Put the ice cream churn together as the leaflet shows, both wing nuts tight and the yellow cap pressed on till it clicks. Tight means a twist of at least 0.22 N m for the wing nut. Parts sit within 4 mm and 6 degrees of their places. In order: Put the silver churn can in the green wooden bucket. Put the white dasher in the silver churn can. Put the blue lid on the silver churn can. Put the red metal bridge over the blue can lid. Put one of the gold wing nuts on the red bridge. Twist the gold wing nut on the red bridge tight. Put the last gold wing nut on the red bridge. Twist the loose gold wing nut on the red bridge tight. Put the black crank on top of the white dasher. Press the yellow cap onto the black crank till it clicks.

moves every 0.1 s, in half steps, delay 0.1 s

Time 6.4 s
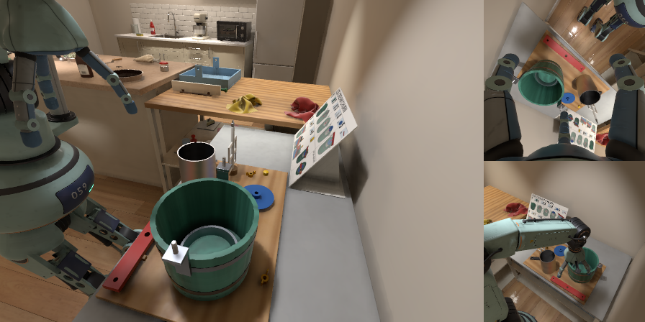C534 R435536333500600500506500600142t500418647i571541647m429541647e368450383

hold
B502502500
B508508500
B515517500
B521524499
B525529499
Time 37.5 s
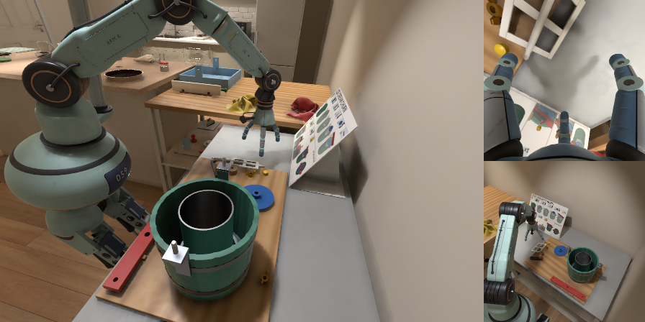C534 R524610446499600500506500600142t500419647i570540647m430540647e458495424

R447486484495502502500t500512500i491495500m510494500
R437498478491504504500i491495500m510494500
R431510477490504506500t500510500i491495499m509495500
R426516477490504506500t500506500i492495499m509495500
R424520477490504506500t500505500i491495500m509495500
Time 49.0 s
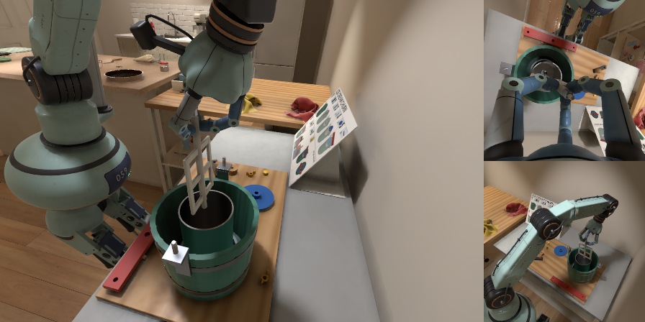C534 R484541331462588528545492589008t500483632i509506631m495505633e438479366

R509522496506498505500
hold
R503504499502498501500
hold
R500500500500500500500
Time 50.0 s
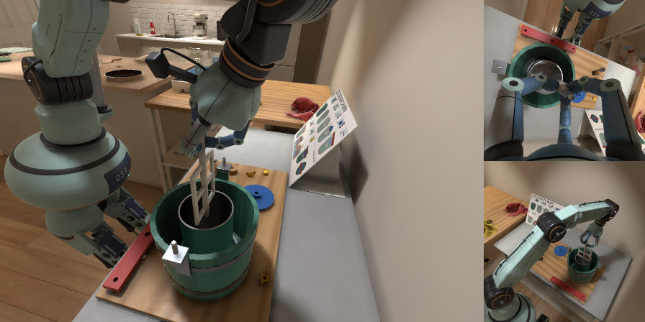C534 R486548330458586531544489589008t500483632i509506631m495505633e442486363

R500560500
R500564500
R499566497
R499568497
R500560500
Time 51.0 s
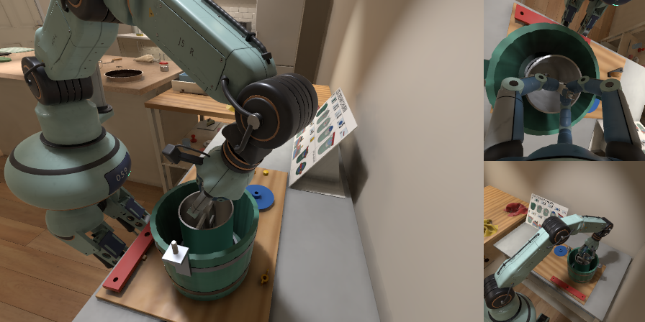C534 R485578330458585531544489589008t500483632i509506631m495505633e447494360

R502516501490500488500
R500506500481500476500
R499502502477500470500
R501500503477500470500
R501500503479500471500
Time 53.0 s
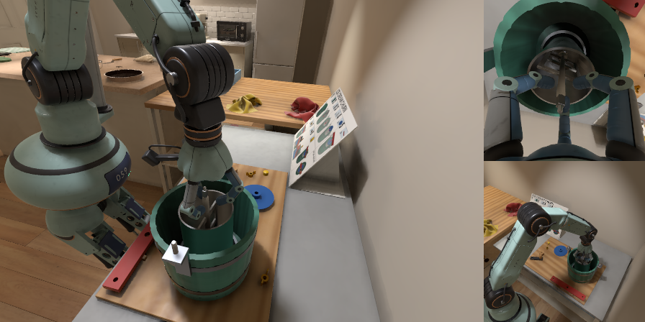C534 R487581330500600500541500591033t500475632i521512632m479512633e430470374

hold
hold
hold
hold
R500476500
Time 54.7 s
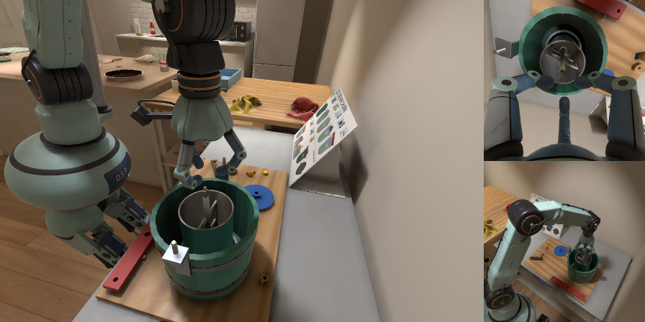C534 R487563329500600500541500591036t500474632i522513632m477513633e424464378

Rt500463515i533519515m467519515
Rt500455508i538522508m462522508
hold
Rt500480498i518511498m482510498
hold
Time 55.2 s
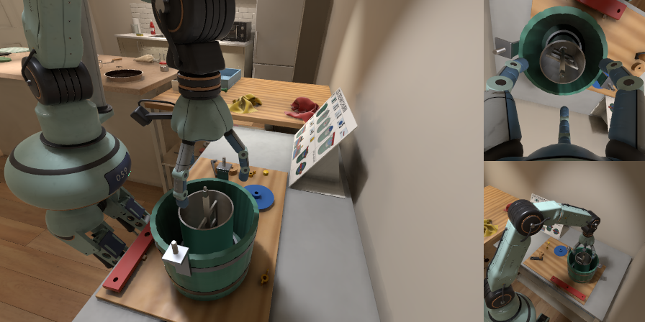C534 R487563329500600500541500591129t500426648i562536648m438536649e424464378

Ri505503499
hold
hold
R510486519t500501500i499499500m501500500
R524474541t500506500i495497500m504498500
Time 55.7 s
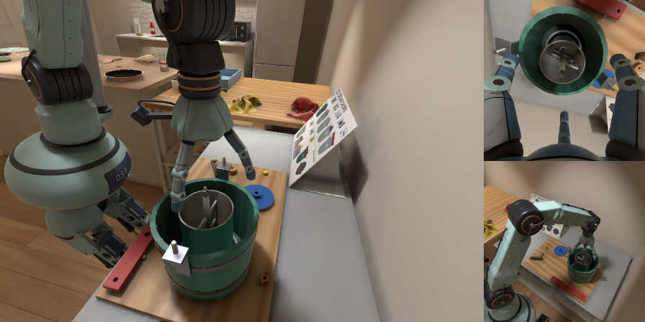C534 R487563329500600500541500591142t500418647i571541646m429541647e424464378

R538480562
R546492576t500510500i492495500m508495500
R552506583500498500500t500510500i495497500m509495499
R553518584t500509500i492495500m509495499
R552532583t500506500i490494500m509495500
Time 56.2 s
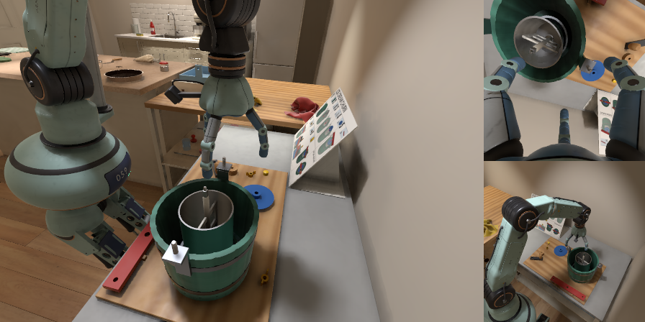C534 R498560349500600500541500591124t500431647i562536647m440535647e428464386

R547544583t500505500i490494500m510494500
R545556578t500505500i490494500m510494500
R545564575t500506500i490494500m510494500
R539572568t500507500i490494500m510494500
R532580560t500508500i490494500m510494500
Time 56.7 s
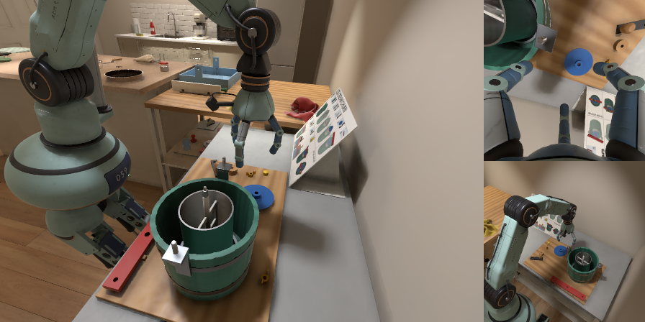C534 R511574370499600500540500591096t500440647i547527647m453527647e439471391

R524590549501498498500t500508500i490494500m510494500
R519594537t500508500i490494500m510494500
R514596525t500508500i489494500m511494500
R510590516t500511500i490495500m510495500
R505572507t500512500i495497500m505497500
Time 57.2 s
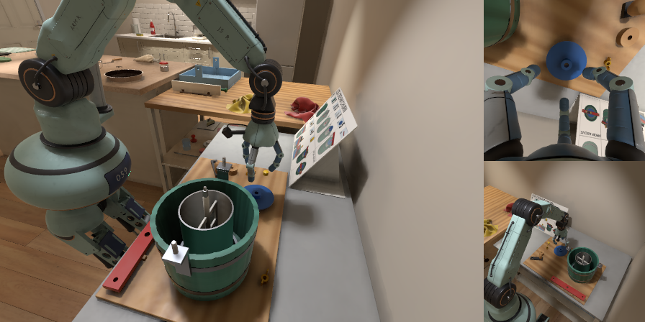C534 R516599381500600500540500592065t500452647i532518647m468518647e451483393

R505550503t500512500i496498500m503498500
R502526501t500502499i497498499m503498499
Rt500504499i492496498m507496498
R500500500i499499500m501499500
Rt500507499i496498499m504498499
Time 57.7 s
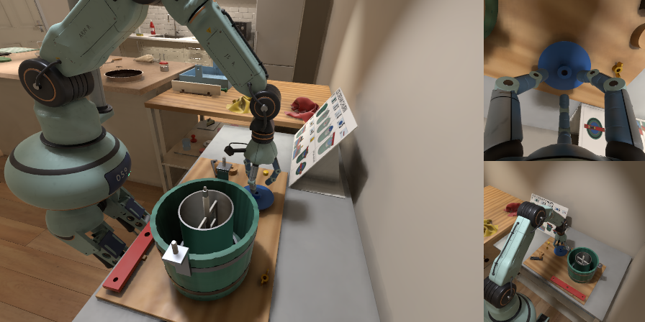C534 R517608382500600500540500592046t500464646i524514646m476514646e454487392

R500504500t500504500i503502501m497502501
R500524500t500501500i499499500m501500500
R499548502t500501501i503502501m497502501
R499556502
R499548502
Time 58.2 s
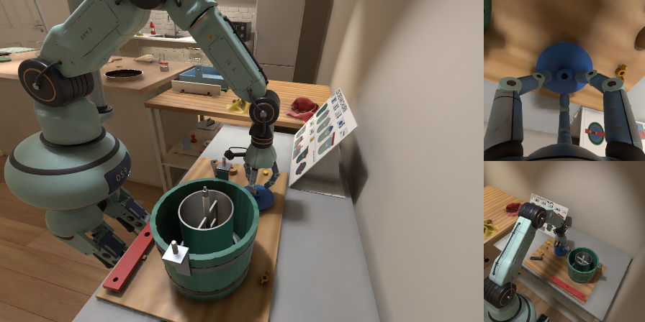C534 R517613382500600500540500592043t500468646i525514646m475514646e456490392

R500526500
R500510500
Rt500506500i495497500m505497500
Rt500505499i496497499m504497499
Rt500512496i485491494m515491494
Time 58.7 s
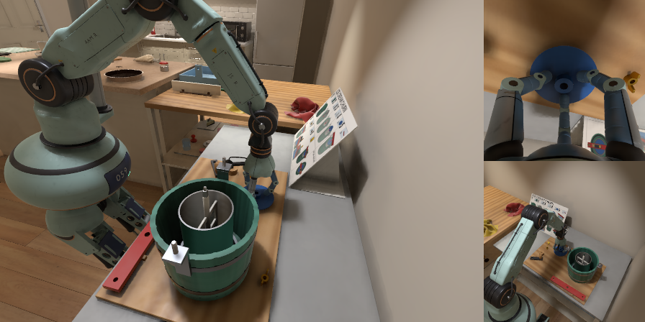C534 R517620382500600500540500592044t500470647i526515647m474515647e459493392

Rt500519491i476486487m524486487
Rt500520491i475486486m524486486
Ri480489489m520488488
hold
Rt500514494i484491492m517490491
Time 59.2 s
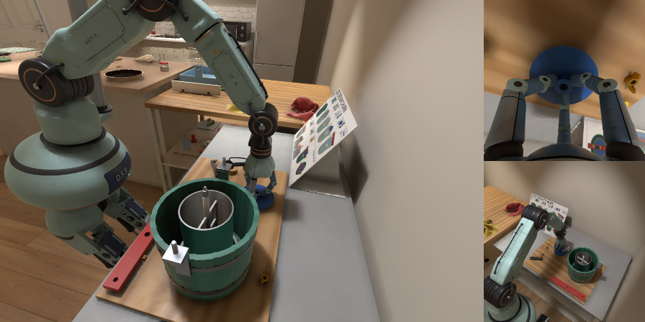C534 R517620382500600500540500592023t500479644i516509643m484510643e459494392

R500496500t500510496i488494495m513492494
R499482502
R499466502i488493494
R497462501
R498468499
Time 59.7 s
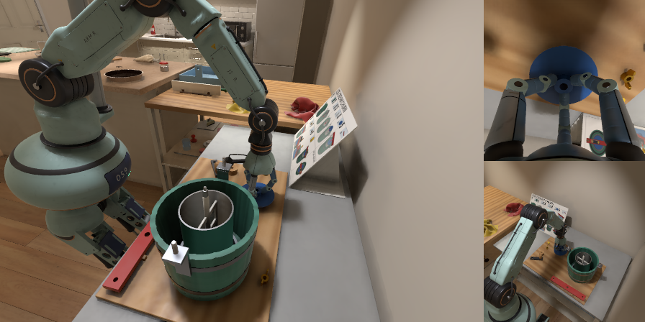C534 R517615382500600500540500592024t500479645i517509644m483510644e456490392

R501484498
R500494500t500512495i486493492m514491492
Rt500514494i484491491m516490491
R500500500t500516493i481490489m519488489
R500496500t500517492i481489489m520488488
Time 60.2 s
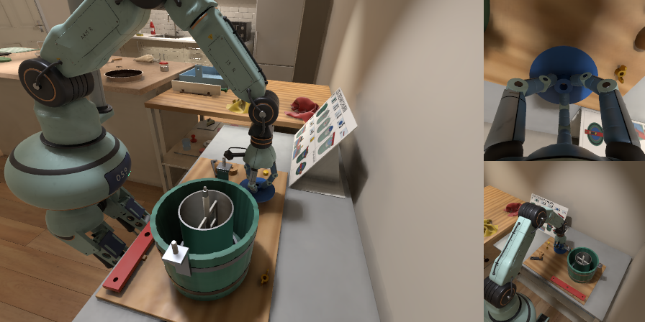C534 R517612382500600500540500592023t500479645i516509644m483510644e455488392

R501472498
R501444498
R498420495
R497402489
R493394487
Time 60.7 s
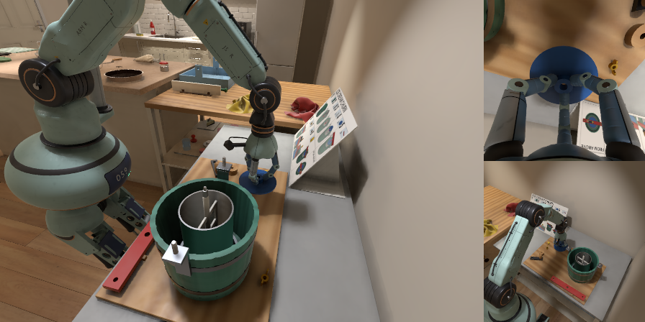C534 R517601381500600500540500592023t500479645i516509644m484510644e451483393

R489390486
R482396477499500502500
R477402466
R472406454
R468412445m519487488
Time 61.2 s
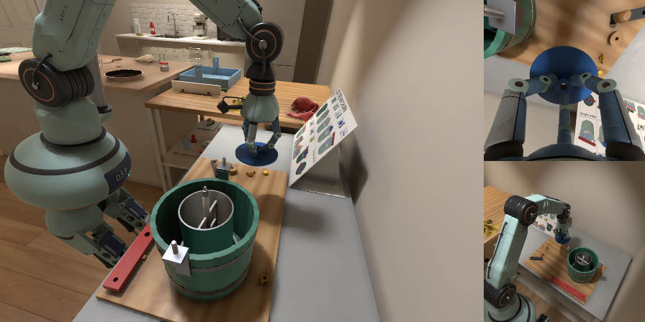C534 R512570374500600500540500592023t500479645i516509644m484510644e435468392

R462426435
R456442423
R451460416
R449472411
R447488407
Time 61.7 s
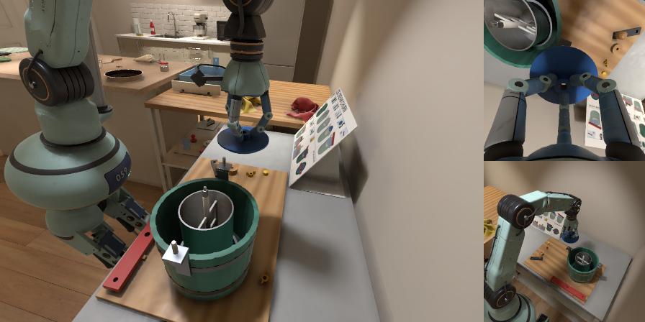C534 R501554355500600500540500592023t500479645i516509644m483509644e425462387

R447504407
R449518412
R454528424
R468530445
R482528466
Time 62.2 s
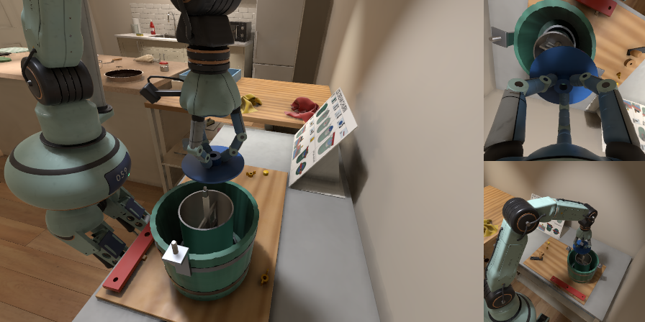C534 R488557332500600500540500592023t500479645i516509644m483509644e423463380

R493518483
hold
hold
hold
R498518504497500501500
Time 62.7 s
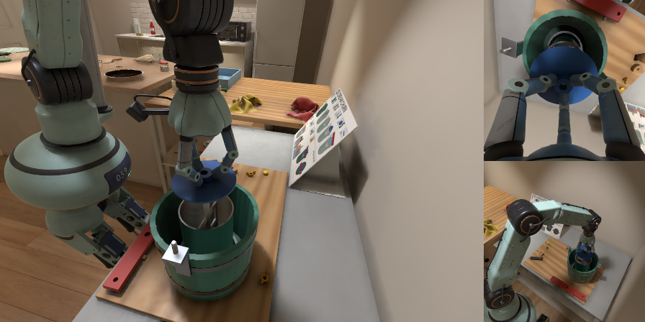C534 R486560328500600500540500592023t500479645i516509644m483509644e423464378

R497540505496500500500
R500550504
R502550501
R503548499i482490489m519486487
R503542499
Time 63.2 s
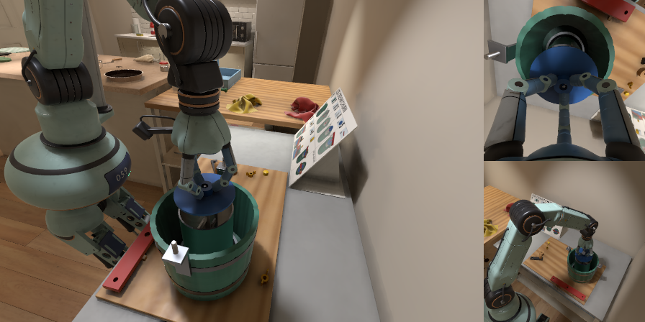C534 R486571329500600498540502592023t500479645i516509644m483509644e427466377

R503536499
R502528501
R502516501
Rt500513494i486492493m515490492
Rt500505498i495497498m505496498
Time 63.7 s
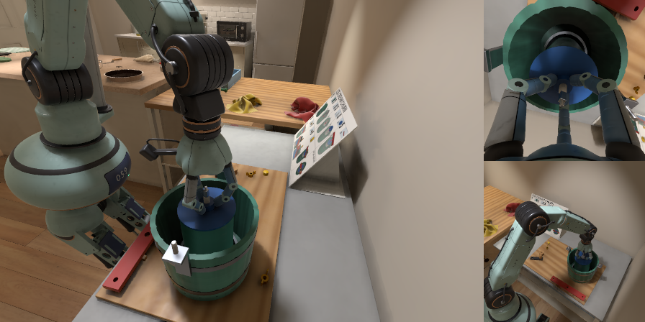C534 R486579329500600498540502592023t500479645i516509644m483509644e429468375

R501502498t500499500i501501500m499500500
Rt500497500i502502500m497501500
Rt500495500i504503500m496502500
Rt500493501i508505501m493504501
Rt500491502i510506502m493505502
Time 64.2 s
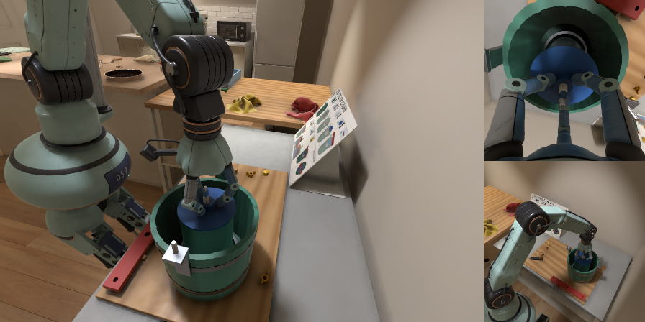C534 R487579329500600498540502592032t500474645i520511644m479511644e429468375

Rt500491502i510506503m493505502
Rt500493502i509505503m494504503
Rt500495501i508504503m494504502
Rt500498500i505503502m497502501
Rt500505499i498499500m503498500
Rt500510497i492496498m509495497
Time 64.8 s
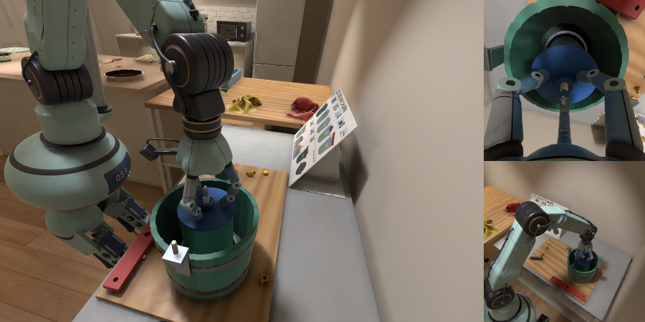C534 R487578329500600498540502592048t500465647i526515646m473516646e429468375

R499500502t500513496i487493496m514492495
R502478501500504500500t500500501i502501501m497502501
R503450499500510500500t500494502i508504502m491505502
R498436499500522500500t500492502m489506503
R493436501500532500500t500495500i506503501m493504501
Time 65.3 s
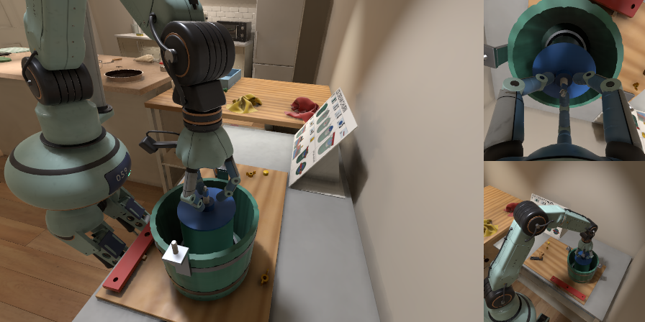C534 R487573329500600498543502590039t500471646i523513645m477513646e428467376

R484442505500538500500t500497500
R472452510500538500500t500497500i503502500
R456470515501538498500
R444488516501538498500t500498500i502502500m498501500
R438500520502538501500
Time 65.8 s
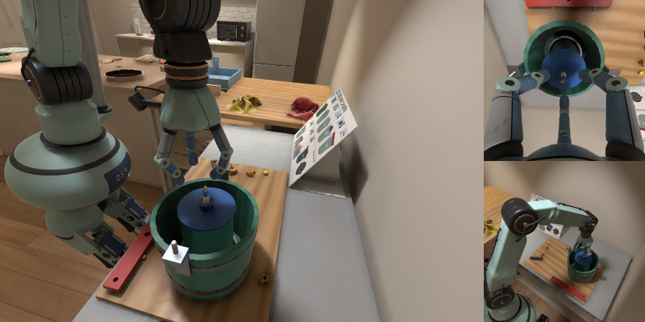C534 R481560331500600498570501571053t500465646i530517646m470517646e419460382

R441506523502538501500t500498500i502501500m497502500
R441512523502538501500m498501500
R439516522502538501500t500497500i503501500m498501500
R442516520502538501500
R445518519502538501500t500497500i502501500m498501500
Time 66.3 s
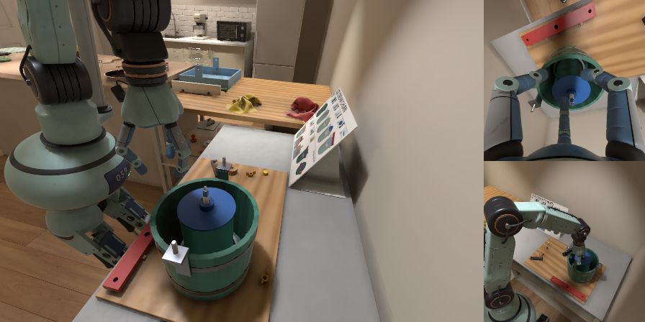C534 R462562337500600499592500538060t500462646i533519646m467519646e407454389

R448528518502540501500i502501500m498501500
R450538519500540500500t500498500i502502500m497502500
R461548514500538500500i502501500
R475558509502536501500t500498500i502501500m497502500
R487566507502538501500t500498500i502501500m498501500
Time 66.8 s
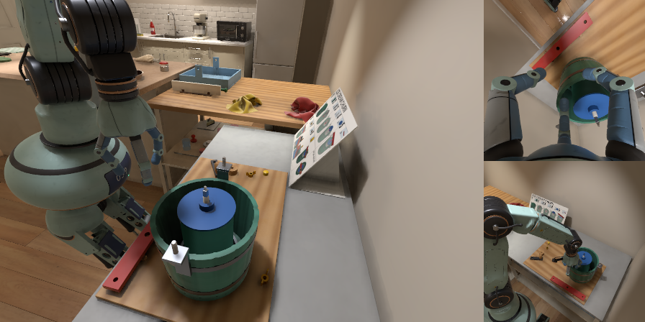C534 R451570341501600499600499506065t500459646i535520646m465520646e404453391

R494568503500538500500
R495576502500526500500
R494584503500514500500
R496592503
R498594504
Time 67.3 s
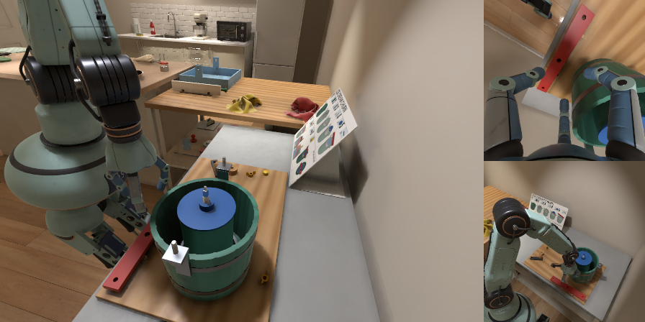C534 R448590342500600500598500479069t500458646i537521646m463521646e414458382

R499578502
R498558499
R500530500
R500510500
hold
